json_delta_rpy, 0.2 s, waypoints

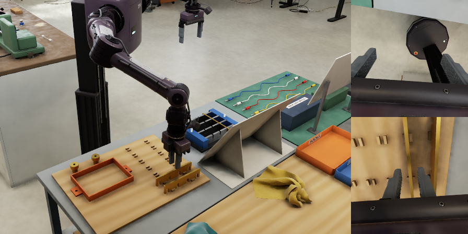R 474 -511 84, 0 0 -100, 80 -59 0, 26. L 386 48 378, 0 1 -100, -51 -86 -1, 110. Base. Camera 722 -1591 962, -20 83 -52, 97 26 5

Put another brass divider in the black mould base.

{"right": {"position": {"x": -1.3, "y": -0.8, "z": -31.2}}, "left": {"position": {"x": -0.2, "y": -0.3, "z": 0.1}, "rotation": {"roll": 0.0, "pitch": 0.0, "yaw": 0.3}}, "base": {"forward": 0.1, "left": -0.2, "turn_left": 0.0}}
